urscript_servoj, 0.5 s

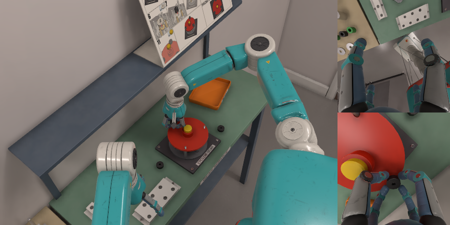R joints 70 86 -75 107 -90 75 -110, 441 -426 97, 9 -4 -99, 84 -53 10, 31, tips 0 -22 122, 21 0 122, 0 23 123, -23 0 122. L joints 116 32 -74 81 -63 97 -15, 419 17 322, 0 0 -100, 0 -100 0, 126, tips 0 73 123, 73 0 123, 0 -73 123, -73 0 123. Torso joints 457. Camera 197 328 1100, 21 -61 -77, -96 -27 -5
servoj([1.2220, 1.5062, -1.3044, 1.8757, -1.5683, 1.3056, -1.9258]) # right
rq_move(193) # right
set_thumb([0.000, -0.022, 0.122]) # right
set_index([0.021, 0.000, 0.122]) # right
set_middle([0.000, 0.023, 0.123]) # right
set_ring([-0.023, 0.000, 0.122]) # right
servoj([2.0160, 0.5659, -1.2987, 1.4132, -1.1078, 1.7009, -0.2556]) # left
rq_move(0) # left
set_thumb([0.000, 0.073, 0.123]) # left
set_index([0.073, 0.000, 0.123]) # left
set_middle([0.000, -0.073, 0.123]) # left
set_ring([-0.073, 0.000, 0.123]) # left
set_torso([0.457])

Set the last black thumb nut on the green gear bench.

servoj([1.2297, 1.5097, -1.3152, 1.8799, -1.5652, 1.2980, -0.8506]) # right
rq_move(187) # right
set_thumb([0.000, -0.024, 0.123]) # right
set_index([0.022, 0.000, 0.123]) # right
